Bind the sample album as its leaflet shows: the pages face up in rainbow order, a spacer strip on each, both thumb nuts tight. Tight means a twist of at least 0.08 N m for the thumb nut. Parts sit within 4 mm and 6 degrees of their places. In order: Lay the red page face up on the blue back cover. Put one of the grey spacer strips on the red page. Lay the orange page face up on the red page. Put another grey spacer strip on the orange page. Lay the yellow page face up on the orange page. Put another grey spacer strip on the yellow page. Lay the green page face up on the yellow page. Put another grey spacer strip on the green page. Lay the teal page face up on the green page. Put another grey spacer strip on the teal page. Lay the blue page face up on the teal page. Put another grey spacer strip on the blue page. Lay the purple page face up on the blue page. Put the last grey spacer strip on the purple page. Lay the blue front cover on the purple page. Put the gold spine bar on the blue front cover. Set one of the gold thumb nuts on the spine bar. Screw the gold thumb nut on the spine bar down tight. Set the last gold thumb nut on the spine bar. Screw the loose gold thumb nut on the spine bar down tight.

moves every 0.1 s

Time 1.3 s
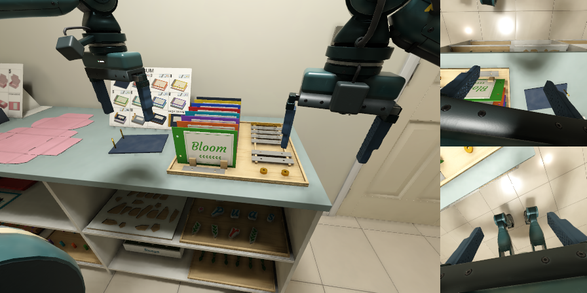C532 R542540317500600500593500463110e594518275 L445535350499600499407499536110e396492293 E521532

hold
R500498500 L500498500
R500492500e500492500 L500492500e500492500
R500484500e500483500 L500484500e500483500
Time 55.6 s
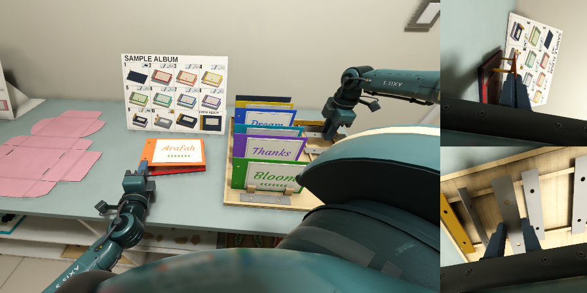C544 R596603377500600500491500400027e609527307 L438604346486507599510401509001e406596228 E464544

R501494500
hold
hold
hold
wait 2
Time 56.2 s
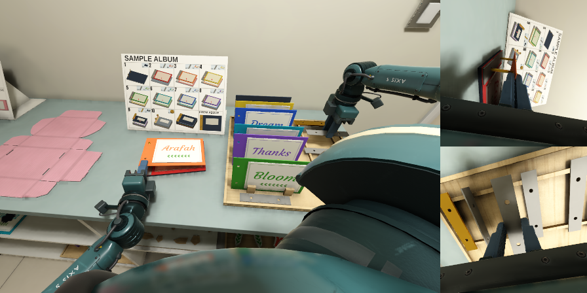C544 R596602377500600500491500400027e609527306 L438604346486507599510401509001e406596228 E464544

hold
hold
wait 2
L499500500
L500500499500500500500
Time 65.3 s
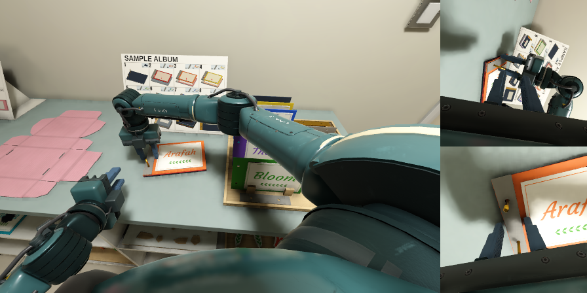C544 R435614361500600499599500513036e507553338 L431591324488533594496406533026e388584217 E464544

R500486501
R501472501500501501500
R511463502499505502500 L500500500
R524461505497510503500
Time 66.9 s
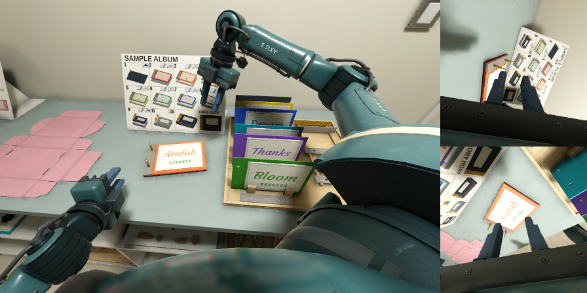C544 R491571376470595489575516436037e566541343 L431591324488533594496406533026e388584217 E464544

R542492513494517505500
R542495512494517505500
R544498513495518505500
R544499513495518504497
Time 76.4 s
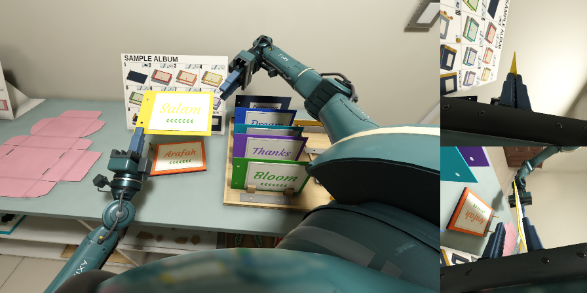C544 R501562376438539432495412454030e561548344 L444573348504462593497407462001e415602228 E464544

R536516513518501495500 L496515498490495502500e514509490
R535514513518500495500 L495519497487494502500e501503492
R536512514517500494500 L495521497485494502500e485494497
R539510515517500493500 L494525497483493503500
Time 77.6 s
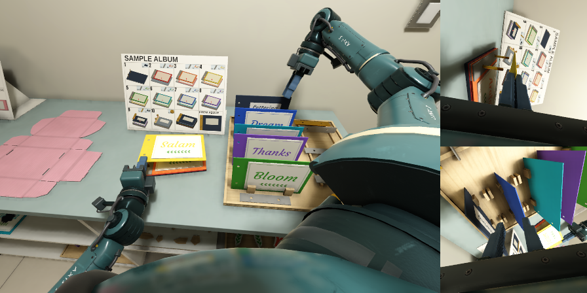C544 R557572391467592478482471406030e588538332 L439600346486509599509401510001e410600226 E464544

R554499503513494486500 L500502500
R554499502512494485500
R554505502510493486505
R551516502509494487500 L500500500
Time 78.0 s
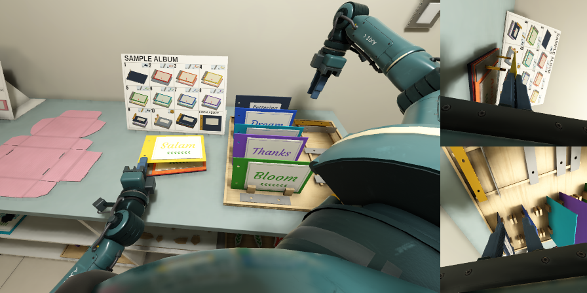C544 R580572392488599493487491401031e596536324 L439600346486509599508401510001e410600226 E464544

R545530502507495489506
R533543501505497493500
R521549499502499496504
R513546498
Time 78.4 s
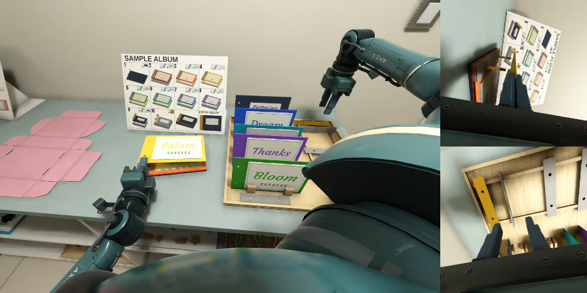C544 R595588392500600499491499400041e601535318 L439600346486509599508401510001e410600226 E464544

R509536499
R506524499
R503514499
R501507499
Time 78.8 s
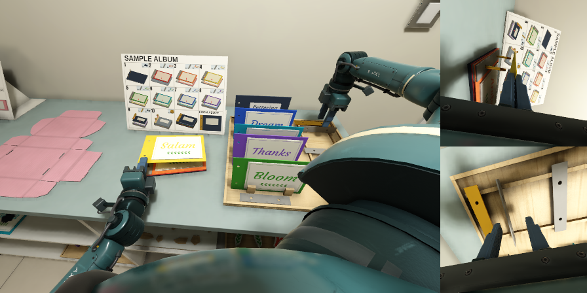C544 R597600392500600499491499400041e602535318 L439600346486509599508401510001e410600226 E464544

hold
hold
hold
hold
R500512500 L499502500
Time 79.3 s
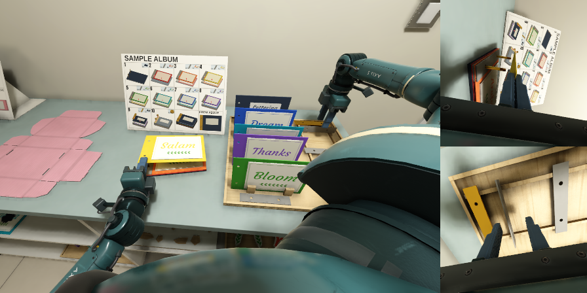C544 R597601392500600500491500400041e602535318 L439600346486509599508401510001e410600226 E464544

R499524500 L499504500
R499524498 L499504500
R499515495
R499506491 L499501499
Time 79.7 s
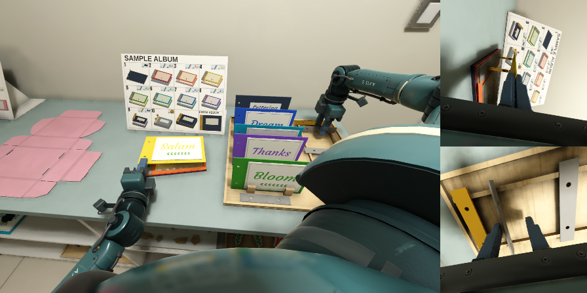C544 R597609390500600499491499400041e601536318 L439602346486509599508401510001e411600225 E464544

R499502490 L499502499
R500500493 L500503499
R500500498 L502502499
R501499506 L501502500
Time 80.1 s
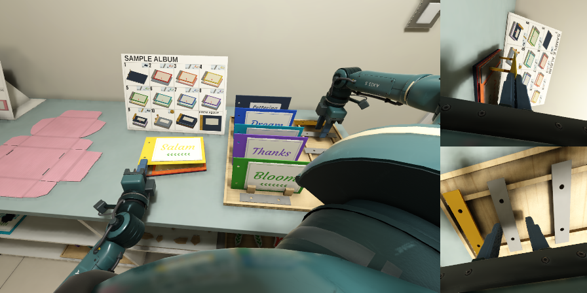C544 R597609388500600499491499400041e603535316 L439602345486508599508401510001e411601225 E464544

R501498512 L501503501
R501498509 L500504501
L499503500
R500499500 L499501499
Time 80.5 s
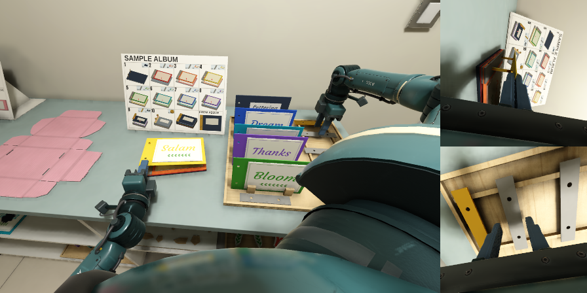C544 R597609391500600499491499400041e601536319 L439604345486509599508401510001e412601225 E464544

L499501499
L500501500
L501502500
R500500500 L500502501
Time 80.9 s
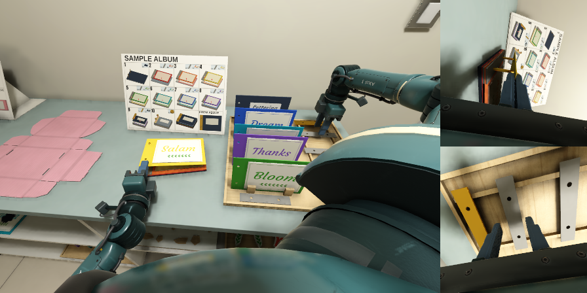C544 R597609391500600499491499400041e601536319 L439604345486509599508401510001e412601224 E464544

L500502501
L499501500
L500501499
hold
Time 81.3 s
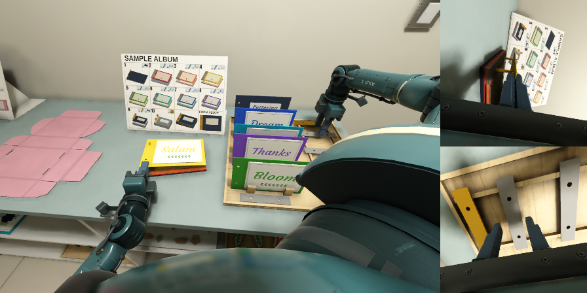C544 R597609391500600499491499400041e601536319 L439605345486509599508401510001e412602224 E464544

hold
hold
L500500500500500499514
L500500500500500500513
L500500500501500500500
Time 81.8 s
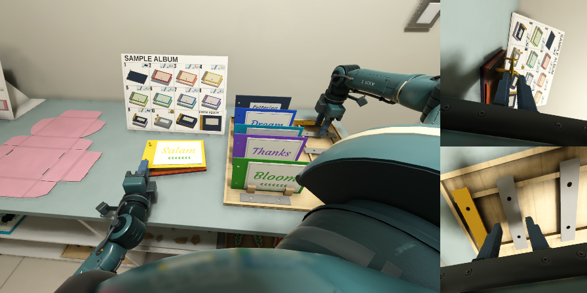C544 R597609391500600499491499400041e601536319 L439605345486509599508401510014e412602224 E464544

hold
L500500500500500500513
hold
hold
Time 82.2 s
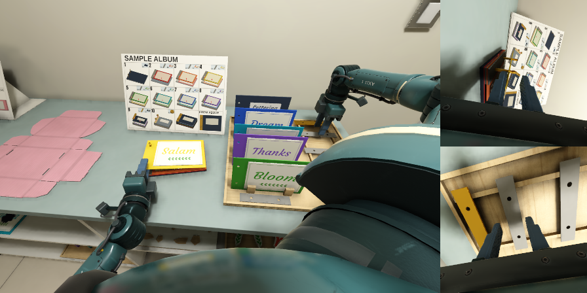C544 R597609391500600499491499400041e601536319 L439605345486509599508401510027e412602224 E464544

hold
L500500500500500500514
hold
hold
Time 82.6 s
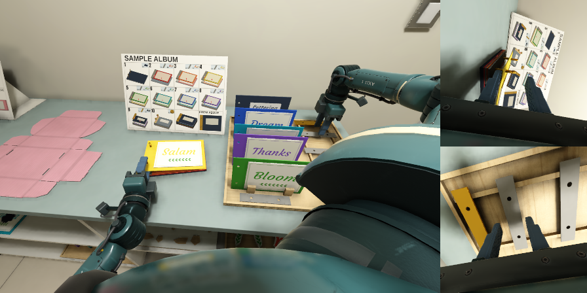C544 R597609391500600499491499400041e601536319 L439605345486509599508401510041e412602224 E464544

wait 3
L500500496
L501500488
L502499479
L504498474
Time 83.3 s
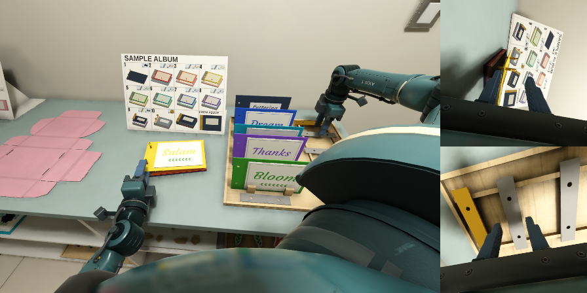C544 R597609391500600499491499400041e601536319 L439605341486509599508401510041e411602220 E464544

R500504500 L500493473498499498494e487496481
R500511499 L493485474493499496500e476488487
R500514499 L487478476489499494489
R500512499 L485475479487500493500
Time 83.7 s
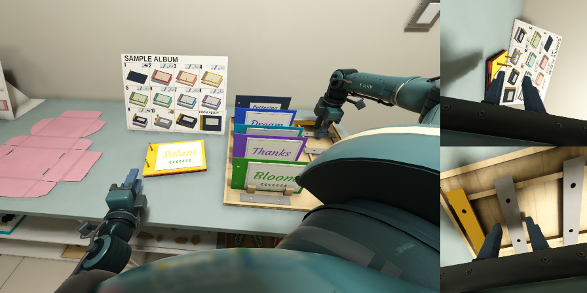C544 R597612391500600499491499400041e601537319 L437599330485518597503402519030e403599214 E464544

R500508499 L486477483488500494496
R500504499 L489482487490500495500
R500502500 L494489491493500497500
L497494496
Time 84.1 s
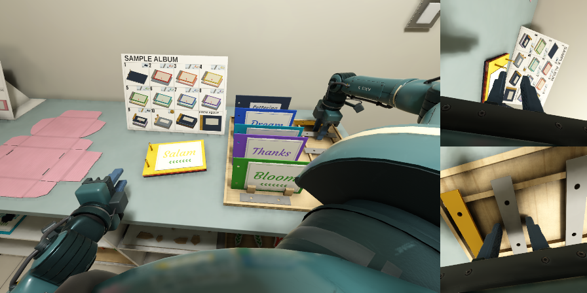C544 R597614391500600499491499400041e600537319 L432592324487533594496406533026e394591214 E464544

hold
hold
R500500500500500500478
hold
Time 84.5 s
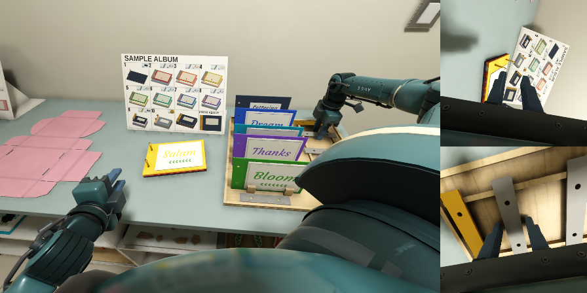C544 R597615391500600499491499400036e600538320 L432591323487533593496406533026e394591214 E464544

hold
hold
hold
hold
R500493500500500500490
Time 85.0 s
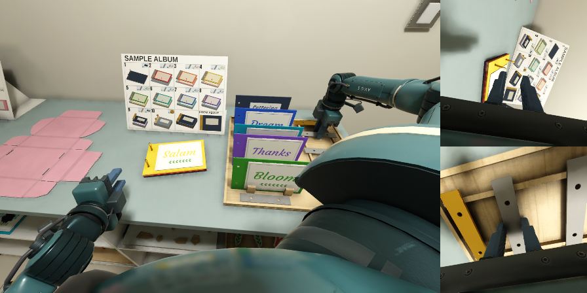C544 R597614391500600499491499400027e600538319 L432591323487533593496406533026e394591214 E464544

R500480499
R500470499
R499468500
R499477501
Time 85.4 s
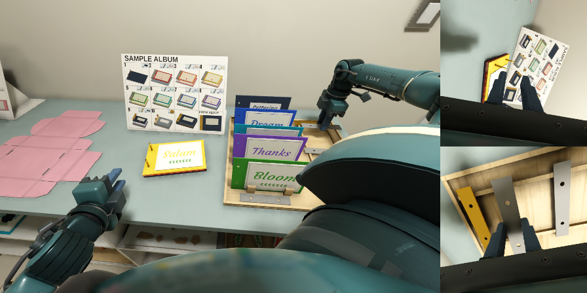C544 R597604391500600500491500400027e602535317 L432591324487533593496406533026e394591214 E464544

R499489500
hold
R500500500
hold
R497493501500499500500
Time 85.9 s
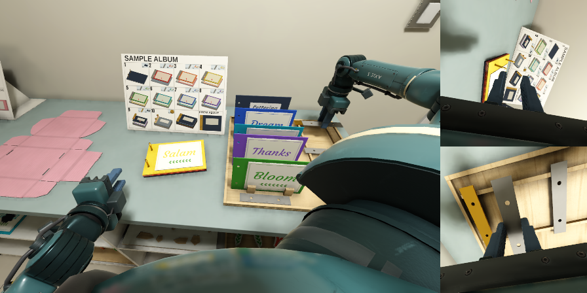C544 R597601391500600499491499400027e602535317 L432591323487533593496406533026e394591214 E464544

R491481501500496500500
R484468501500494500500 L500500500
R478459502500492500500
R471457501500490500500
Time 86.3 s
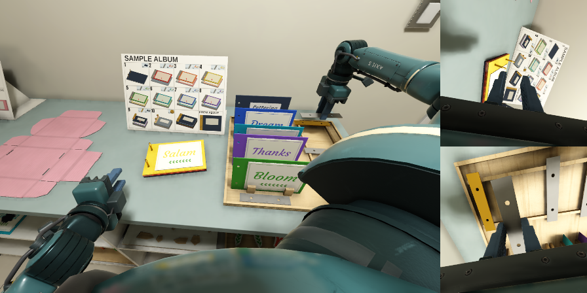C544 R591589391500600500499500400027e602534318 L432591324487533593496406533026e394591214 E464544

R464460498500487500500
R458467495500485500500
R453476492500483501500
R449485491500481501500
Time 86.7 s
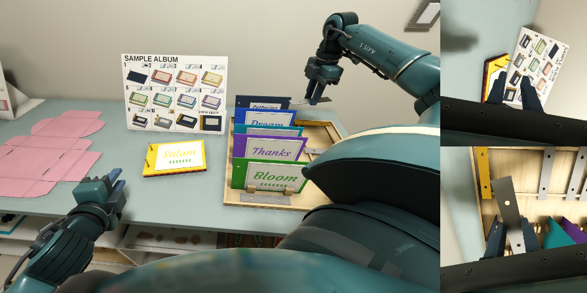C544 R574575390500600500520500402027e599535321 L432591324487533593496406533026e394591214 E464544

R448492490499481500500
R447497489499481500500e487502513 Le500500500
R446500487500481501500e486500514
R445499487500481501500e483503515
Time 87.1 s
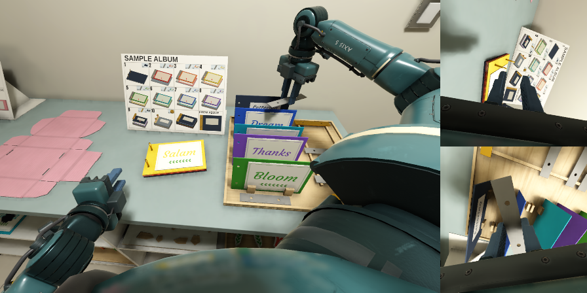C544 R552573385500600500547500412027e594536326 L432591324487533593496406533026e394591214 E464544

R445501487500481500500
R446500488500481500500
R447500488500481501500
R447499488500481501500
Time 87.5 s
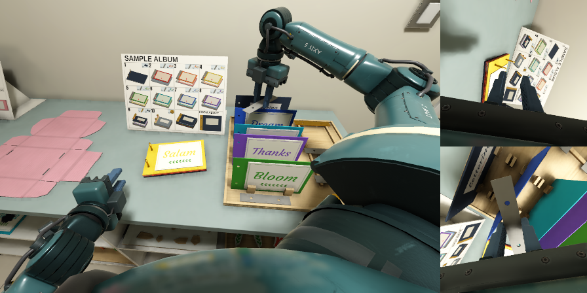C544 R529573380500600500569500428027e584539334 L432591324487533593496406533026e394591214 E464544

R446500488500481500500
R446501487500481500500
R446501486499481501500e465498516
R446501487500481501500e462494515
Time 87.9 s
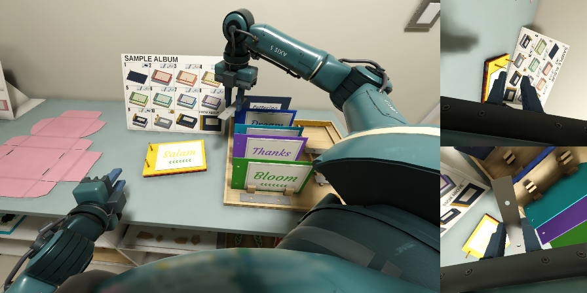C544 R506573375499600499586500450027e569540342 L432591324487533593496406533026e394591214 E464544

R446501488500481500500e460495513
R447506488500482500500e459495511
R448511488500483501500e461496508
R449516488500484501500
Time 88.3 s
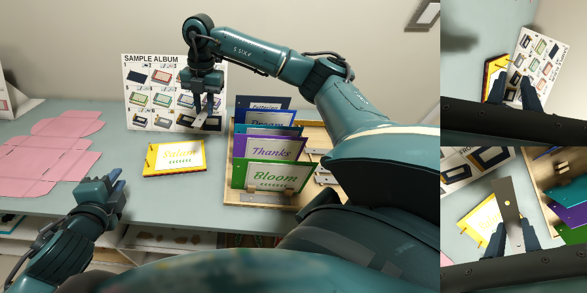C544 R483575370500600499597500474027e552538347 L432591324487533593496406533026e394591214 E464544

R451521488500485501500
R452527489501487501500
R454531490501488500500
R455533491500489500500
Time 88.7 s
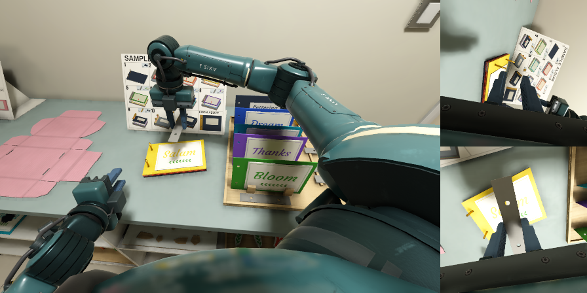C544 R463586366500600499600500494027e535542347 L432591324487533593496406533026e394591214 E464544

R457535492500489501500
R461533493500490501500
R466528494501492501500
R474520495501494501500
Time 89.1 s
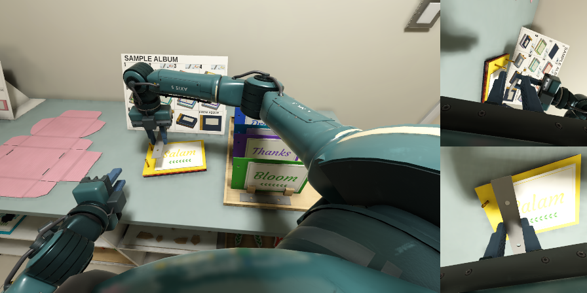C544 R447598363500600499600500507027e519547344 L432591324487533593496406533026e394591214 E464544

R485513497
R493507499500498500500
R496503500
hold
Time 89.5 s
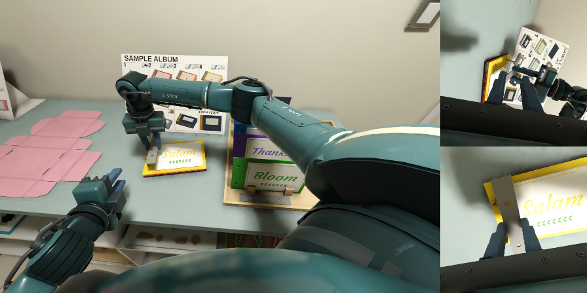C544 R441603362499600499599501513027e514548342 L432591324487533593496406533026e394591214 E464544

R499501500
hold
hold
hold
